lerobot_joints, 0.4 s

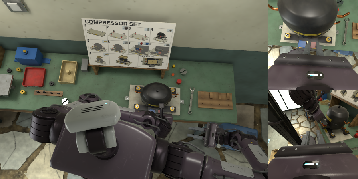R joints 13 102 -68 106 -21 63 -165, 248 -323 190, 0 92 -40, 100 0 0, 24. L joints 31 -6 -89 87 -19 -100 -62, 327 -160 103, 56 11 -82, 20 -98 0, 17. Torso joints 882. Base. Camera 12 -103 1339, 31 8 -95, 26 -97 0
{"right_j1.pos": 12.7, "right_j2.pos": 101.7, "right_j3.pos": -67.9, "right_j4.pos": 106.3, "right_j5.pos": -20.7, "right_j6.pos": 63.4, "right_j7.pos": -165.3, "right_grip.pos": 22, "left_j1.pos": 31.3, "left_j2.pos": -5.5, "left_j3.pos": -89.4, "left_j4.pos": 87.2, "left_j5.pos": -19.2, "left_j6.pos": -99.6, "left_j7.pos": -61.6, "left_grip.pos": 15, "t1.pos": 881.7, "forward.pos": 0.0, "left.pos": 0.0, "turn_left.pos": 0.0}

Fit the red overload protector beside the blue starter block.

{"right_j1.pos": 12.7, "right_j2.pos": 101.7, "right_j3.pos": -67.9, "right_j4.pos": 106.3, "right_j5.pos": -20.8, "right_j6.pos": 63.4, "right_j7.pos": -165.3, "right_grip.pos": 22, "left_j1.pos": 31.4, "left_j2.pos": -5.5, "left_j3.pos": -89.7, "left_j4.pos": 86.7, "left_j5.pos": -19.1, "left_j6.pos": -99.1, "left_j7.pos": -61.4, "left_grip.pos": 7, "t1.pos": 881.6, "forward.pos": 0.0, "left.pos": 0.1, "turn_left.pos": 0.0}
